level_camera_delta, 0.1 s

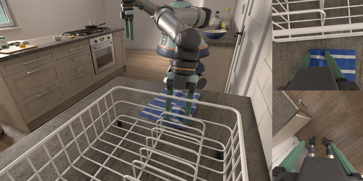R -46 144 952, 0 100 0, -30 0 95, 80. L 107 303 378, -14 96 -26, -89 -1 45, 45. Camera 1236, -3 47 88, 100 5 0

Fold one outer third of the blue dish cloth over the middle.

R500500500 L516478524503504494500
